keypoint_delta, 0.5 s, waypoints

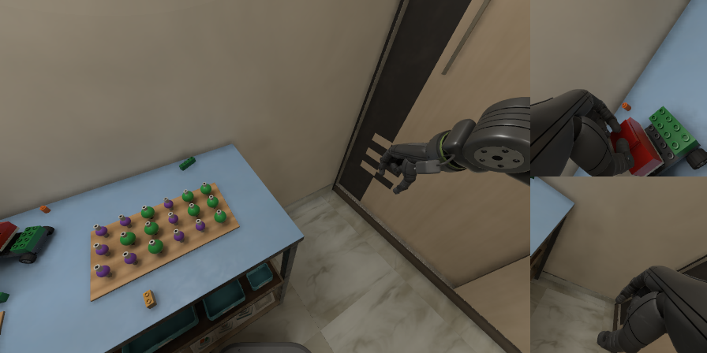R 270 320 300, 1 100 0, -17 1 98, 26, tips 13 13 105, 13 66 105, 5 37 62, -8 33 56, -18 33 50. L -649 419 236, 0 100 0, 16 0 -99, 4, tips 15 -27 90, 15 -51 91, 5 -36 62, -8 -34 55, -18 -33 50. Base. Head 0 46. Camera 524, 0 72 70, 100 0 0

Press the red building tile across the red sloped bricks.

R501500500499499504500499495t500500500i500499500r500501499l500500500 L501512500501500504503500496t500500499i499499501m500500500r500499501l500500499 B500500500 E496501
